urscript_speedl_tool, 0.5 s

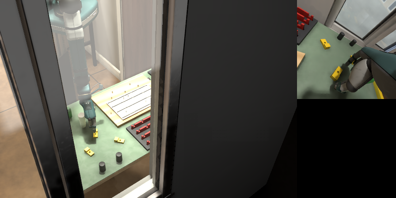R -258 1218 1194, 4 100 1, 22 0 -97, 39, tips 15 10 124, 15 84 125, 6 44 74. Base. Camera 1257, 1 66 75, 100 -1 0

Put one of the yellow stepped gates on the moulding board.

speedl(in_tool([0.003, 0.023, 0.038, -0.02, 0.15, 0.18]), a=5)
rq_move(150)
set_thumb([0.000, 0.000, 0.000])
set_index([0.000, 0.000, 0.000])
set_middle([0.000, 0.000, 0.000])
set_base([0.000, 0.000, 0.000])
